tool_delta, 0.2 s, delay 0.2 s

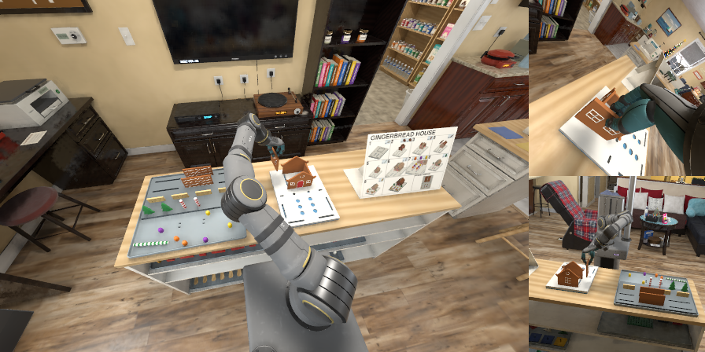R 50 537 588, 3 100 4, 97 -4 25, 2, tips 13 31 105, 20 45 106, 6 46 105. Base. Camera 1554, 0 76 65, 100 0 0

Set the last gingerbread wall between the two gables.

R462554493499498514498t502516494i498493497m499494497
